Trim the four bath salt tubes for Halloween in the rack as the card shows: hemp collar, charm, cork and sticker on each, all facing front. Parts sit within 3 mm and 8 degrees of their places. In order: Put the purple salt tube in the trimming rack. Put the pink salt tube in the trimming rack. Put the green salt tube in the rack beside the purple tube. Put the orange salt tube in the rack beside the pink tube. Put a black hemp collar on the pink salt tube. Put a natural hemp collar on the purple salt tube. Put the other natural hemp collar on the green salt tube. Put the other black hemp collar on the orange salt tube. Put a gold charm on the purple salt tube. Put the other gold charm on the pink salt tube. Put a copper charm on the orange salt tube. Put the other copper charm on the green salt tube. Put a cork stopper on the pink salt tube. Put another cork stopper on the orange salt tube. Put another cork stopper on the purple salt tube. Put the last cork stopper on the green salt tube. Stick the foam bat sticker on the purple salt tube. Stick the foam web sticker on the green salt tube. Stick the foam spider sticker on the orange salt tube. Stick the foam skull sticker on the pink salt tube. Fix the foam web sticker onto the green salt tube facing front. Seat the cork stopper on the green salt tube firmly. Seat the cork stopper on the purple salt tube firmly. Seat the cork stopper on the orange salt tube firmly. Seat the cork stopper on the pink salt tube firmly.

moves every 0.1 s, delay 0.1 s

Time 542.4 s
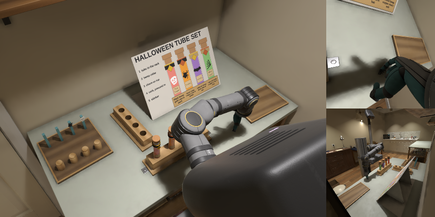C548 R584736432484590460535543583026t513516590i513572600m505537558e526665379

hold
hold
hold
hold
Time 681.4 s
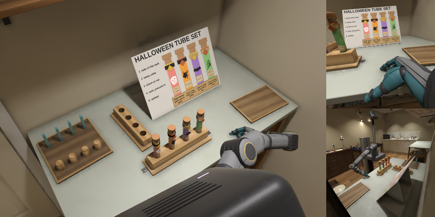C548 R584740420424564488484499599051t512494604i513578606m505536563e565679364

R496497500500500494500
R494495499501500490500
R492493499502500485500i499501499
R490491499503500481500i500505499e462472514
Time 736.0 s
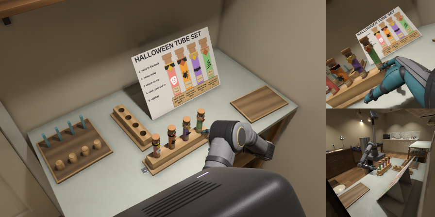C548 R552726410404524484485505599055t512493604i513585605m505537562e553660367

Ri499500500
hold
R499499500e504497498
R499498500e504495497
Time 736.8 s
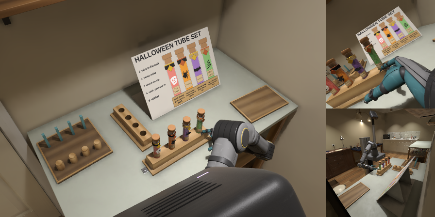C548 R552725410404524484485505599055t512493604i512585605m505537562e555658365

R503494497
R503495496
R502496496
R501497497i500499500
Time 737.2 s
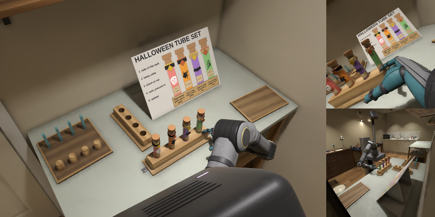C548 R553724410404524484485505599055t512493604i512585605m505537562e555657365

R500498498
hold
hold
hold
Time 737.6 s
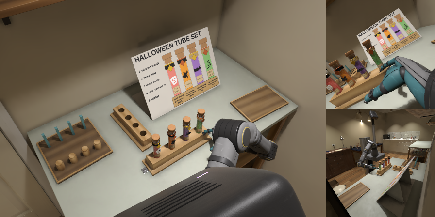C548 R553723409404524484485505599054t512493604i512584605m505537562e555656365

R502499499501500497500
R504498499502500494500i500499500
R506497498502500491500i500498500
R507497499502500489500
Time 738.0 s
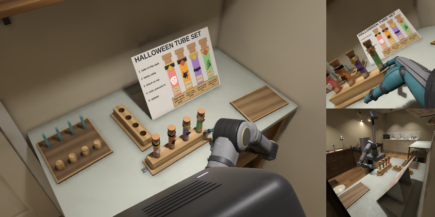C548 R554723408405527485485505599054t512493604i512584605m505537562e555656364

R509497499502500488500i500498501
R509497499502500487500i500498501
R510497499502500486500i501497501
R510497500503499485500i501496501
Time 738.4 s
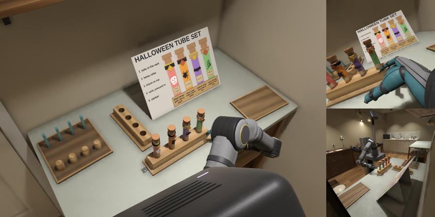C548 R557723408409539485486504599053t512493604i512581606m505537562e554653364

R510497500503499484500
R510498499503499484500i500499500
R511498499503500483500
R511498499503500482500
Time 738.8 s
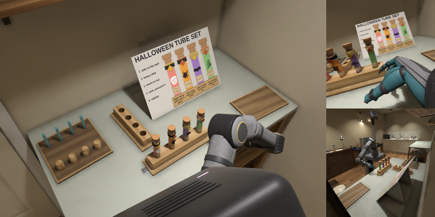C548 R560722408417554486486504599051t512493604i513578607m505537562e551649363

R511499500503500481500i500501500
R511499501503499480500
R511500502504499479500
R511500503504499478500
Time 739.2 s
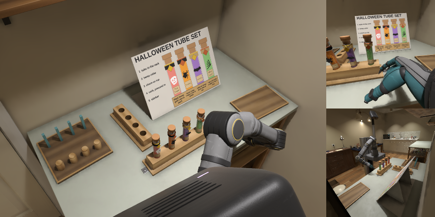C548 R564723408429569488486503599052t512494604i513579606m505537562e548644361

R511501504504499478500
R511502505504499477500i500501499
R511503505504499476500
R511503506504499475500
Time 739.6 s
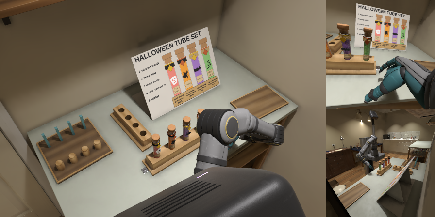C548 R568723409447584491486502599052t512493604i513579606m505537562e543640360

R511503506504499475500i499501500
R510504506504499475500i499500500
R510505505504499474500i499498501
R509505506504499474500e477493495
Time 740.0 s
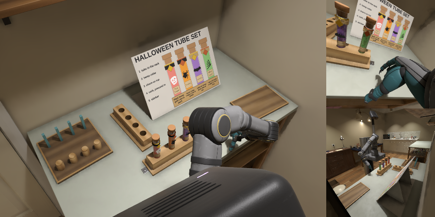C548 R573725411470595495485501599052t512493604i512580606m505537562e537637358

R509506506504499474500i500498501e477494496
R508506507505498475500i501498500
R508507506505498476500i501499500
R507507506504498476500i501500500
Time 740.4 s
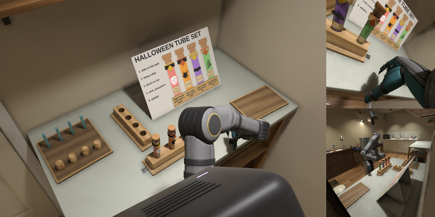C548 R576727413496600499484500599051t512493604i513577607m505537562e531635357

R506508505504499477500i500502500
R505509505504499477500
R504510504504499478500
R504510503503499479500
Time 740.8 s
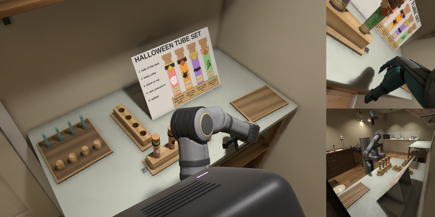C548 R579729415517598504483499598052t512493604i513579607m505537562e526634356

R504510503503500480500i500501499
R504509503503500480500
R504509502503500481500i500502499
R504509502503499482500
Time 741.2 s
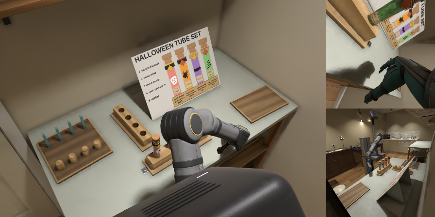C548 R581732416540591508482500598052t512493604i513580606m505537562e519637357

R504509502503499483500
R504509502503499483500i500499500
R504508502503499484500i500498501e465535506
R503507502503499485500i500497501
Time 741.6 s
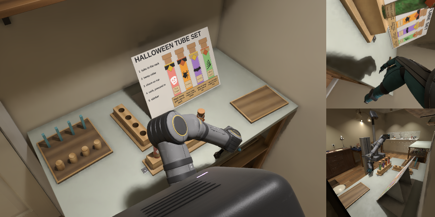C548 R582735416555583511481500598053t512493604i513580606m505537562e511644359

R502505502
R501503501i500498500
hold
R500501500500500499500
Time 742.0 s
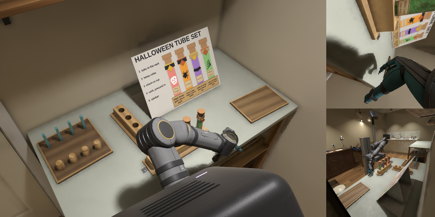C548 R583736417563576513480500598051t512493604i513578606m505537562e503653360

hold
hold
R499501502
R498503504i500499500
R497505507
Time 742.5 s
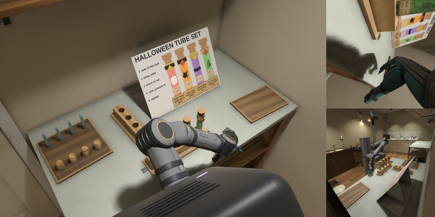C548 R583736417564576513480500598051t512493604i513577606m505537562e502654360

R497507508
R497507506
R498506503
R497505500
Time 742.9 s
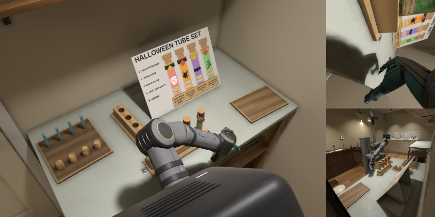C548 R582738419564576513480500598051t512493604i513576606m505537562e502655361

R496504499500500502500i500499501
R496502499499500506500
R497501500498500511500
R499500500496499516500
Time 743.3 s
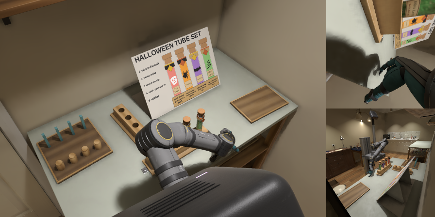C548 R582740419563576513480500598051t512493604i513577607m505537562e502655361

R501499501495498520500i501500500
R502498501495496522500i502501499
R503498502495495523500i502502499
R503497502495495524500i503503500
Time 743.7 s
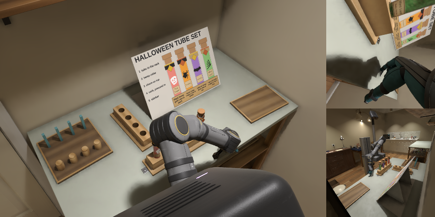C548 R581740419548587510479500598051t512493604i511577607m505537562e514646362

R503497502494495524500
R504498502493495524500i502501500
R505498501493495524500
R505499501493495523500
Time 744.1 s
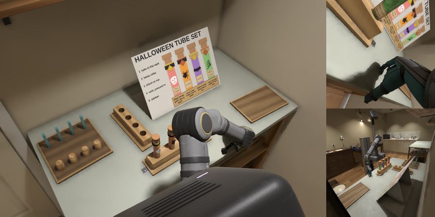C548 R581739419525597507474500597052t512493604i514580606m505537562e528642362

R505499500493495523500
R504499501492495523500
R504500501492495523500
R504500501492496523500i499499500
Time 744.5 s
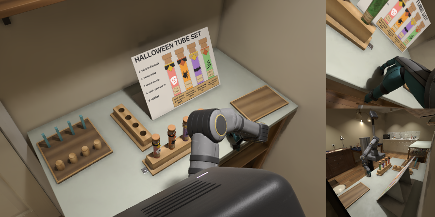C548 R582739420501600501469500595052t512493604i514579606m505537562e538646364

R504501501492496523500
R504501501492496523500i499498500
R503501501491495523500i499498501
R503501501491495522500
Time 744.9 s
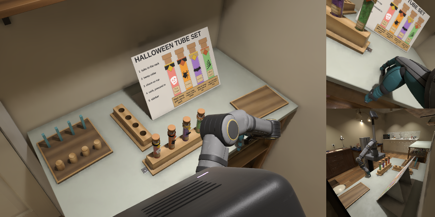C548 R582739420478597491465500594051t512493604i513578606m505537562e548653366

R503502501491495522500i500498500
R503502502491496522500
R503502502491496521500i500500499
R501502501493497516500i500501500
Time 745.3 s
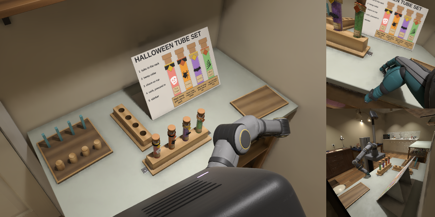C548 R583740420457588481460500592050t512493604i513576606m505537562e559665366

hold
hold
hold
hold
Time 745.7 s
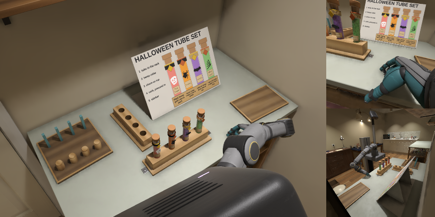C548 R583740420446580474457500590051t512493604i513577606m505537562e566674363

hold
hold
hold
hold
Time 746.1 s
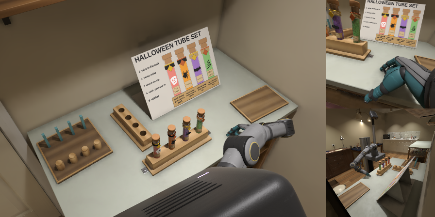C548 R583740420446580474457500590051t512493604i513577606m505537562e566674363

R499499500500500499500
R497498499501501498500
R494496498502504495500
R491494496504508491500
R489491495505512487500i500501500
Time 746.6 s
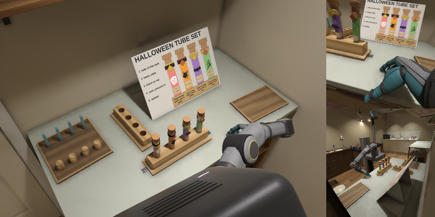C548 R582740420447581475458500591051t512493604i513577606m505537562e564672364

R488491494505513485500
R490492495504511488500
hold
hold
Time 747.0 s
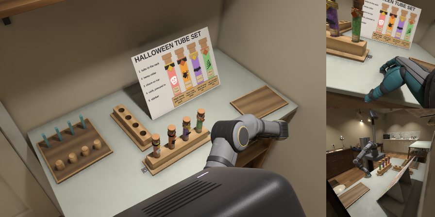C548 R579737419455588486470500595051t512493604i513578606m505537562e554657366

hold
hold
hold
Ri500501500
hold
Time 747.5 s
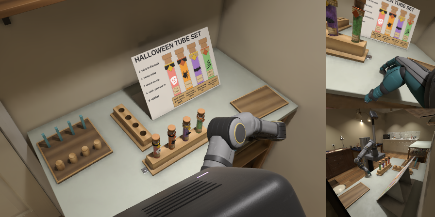C548 R579737418458590488472500596051t512493604i513578606m505537562e552655365

R501501500499501502500
R503503500498504505500
R505505500497507509500
R507507500497509512500
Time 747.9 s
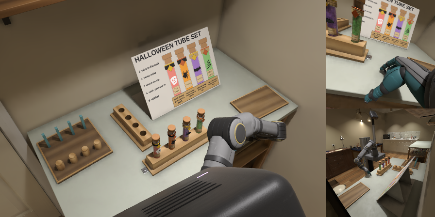C548 R579737418456589488473500596052t512493604i513579606m505537562e552655365

R507507500497509515500i499501499
R506507501497508517500
R504506501497507519500
R503505501497504521500i500501500
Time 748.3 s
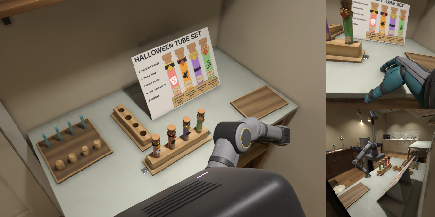C548 R581739418445583489481500598052t512493604i513579606m505537562e558660365

R503504500497503522500i501500500
R503503500497501522500i501499501
R503502500497501520500i501498501
R502502500498500517500i500498501
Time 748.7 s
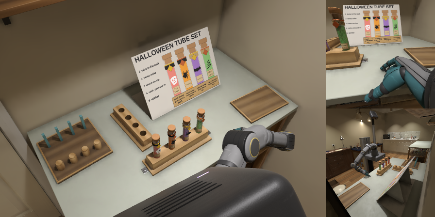C548 R581740419428569489485500599052t512493604i513580606m505537562e565669363

R500502500499500513500i500503500
R498501500i500506499
R496499499500500503500
R494497500500500499500
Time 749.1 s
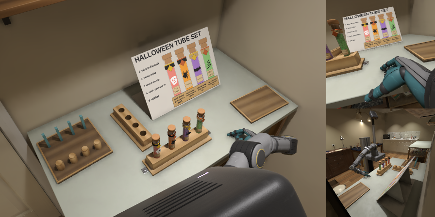C548 R582740418417555488485500599053t512493604i513580606m505537562e570677360

R493495500501500494500
R492493500501500488500
R493493500502500487500
R494495499501500490500
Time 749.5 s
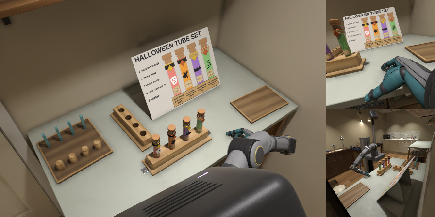C548 R580739418419557488486500599055t512493604i513584605m505537562e568673362

hold
R499499500
hold
hold
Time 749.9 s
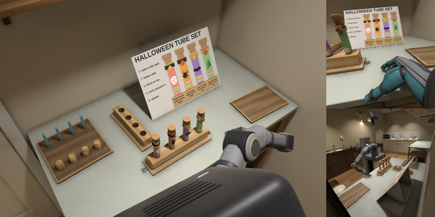C548 R579739418424564489486500599055t512493604i513584605m505537562e564668363

R500499501499503496500t501505499i500496499
R501498503499507492500t501508496i500490492
R501497505498511486500t500512489i499489489
R501496507497514483500t500512487i500490487
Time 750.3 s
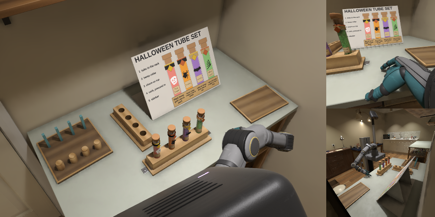C548 R579738418425565489487501599050t513496604i513581606m505537562e563666364

R501496507497516480500t500510489i500491491
R501495507497517479500t501511494i501490496
R500496507497518479500t500505499i500500499
R500496507496518479500t500508498i501493498m500500498
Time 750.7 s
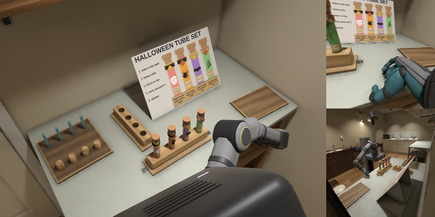C548 R580738421438579499504504600027t513512591i513566591m505537562e555656365

R500497507496518479500t500503500i500497500m499500500
R501498507496517479500m500500501
R501499508496517479500i500499501m500500501e462484498
R502500508496517479500t500500499i500497499
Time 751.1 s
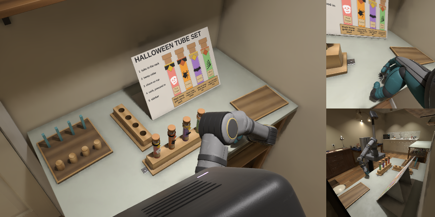C548 R581737423455589505521505598019t513518590i514561591m505537562e544647364

R502501508496517479500t501507498i502490497m500500498
R502502508497517479500t500501500i500501500m499500500
R501502508497517479500i499503501m500500501
R500503509497517480500t500497501m500500501
